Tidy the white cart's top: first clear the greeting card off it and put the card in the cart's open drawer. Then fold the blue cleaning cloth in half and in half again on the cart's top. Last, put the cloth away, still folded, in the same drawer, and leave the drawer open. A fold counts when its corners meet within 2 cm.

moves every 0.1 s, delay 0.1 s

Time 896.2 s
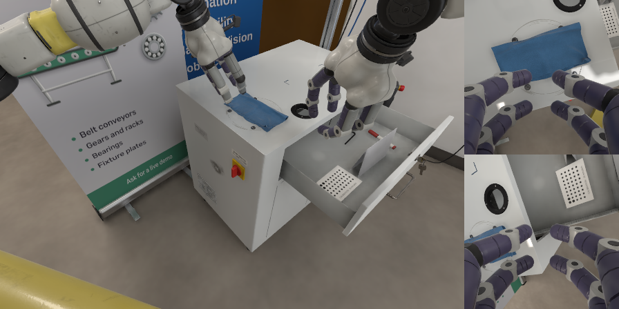C546 R566600382500593536534534412028t529473735i529526734m471527735r471473735e634476266 L499608432537592513539498408032t529529735i529471735m471472735r471529735e368557363

R514499494496488487500 L503501491498496505500
R514499494495488487500 L503501492499496505500
R514499494495488487500 L503501492499496504500
R515500495496488487500 L503501492498495504500
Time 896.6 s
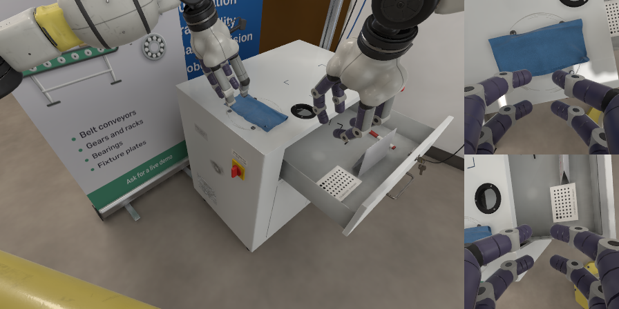C546 R573599379511594531556520419028t529473735i529526734m471527735r471473735e635478268 L500608429530594514546499411032t529529735i529471735m471472735r471529735e372554364

R514500494496488488500 L503501492498495504500
R512499494496490489500 L504500493499496504500
R510499496497492490500 L502501494499497503500
R507500497498494493500 L501501496499498502500
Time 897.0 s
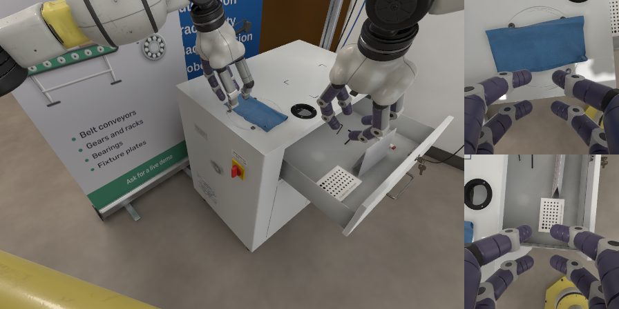C546 R579599376521594528571505430028t529473735i529526734m471527735r471473735e632477268 L501609425524596514552500415032t529529735i529471735m471472735r471529735e375552365

R504500498499496496500 L501501498
L502499499500500501500
R501500500499500499500
R500500500 L500500500
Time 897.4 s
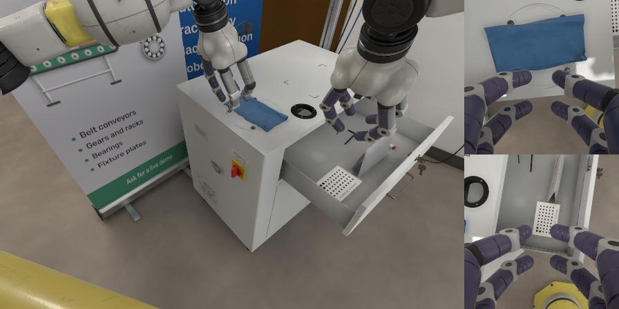C546 R581599375524593528575501434028t529473735i529526734m471527735r471473735e631476268 L501609425522597514553500415032t529529735i529471735m471472735r471529735e377551365

hold
L501501500
L510504501499500500500
L520508502499500501500
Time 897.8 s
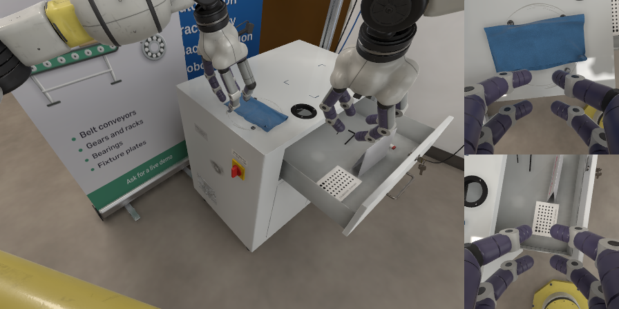C546 R581599375525593528575500433028t529473735i529526734m471527735r471473735e631476269 L502609425522597514553500415032t529529735i529471735m471472735r471529735e378551365

L530513504499500502500
L537514504500500502500
L541516505500500502500e543501507
L540516505e540500505
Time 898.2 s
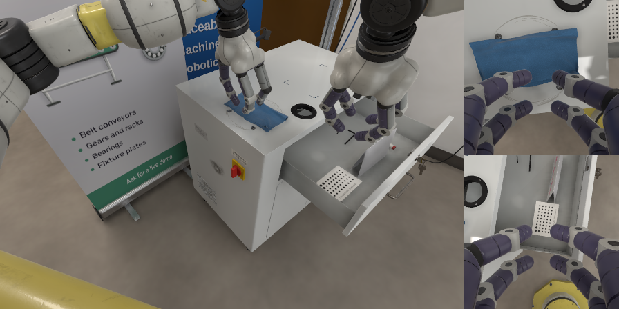C546 R581599375525593527574500433028t529473735i529526734m471527735r471473735e630476269 L515615426520597511553499415032t529529735i529471735m471472735r471529735e390553368

L537517504500500501500
L531517502
L520518500
L508519497502499500500
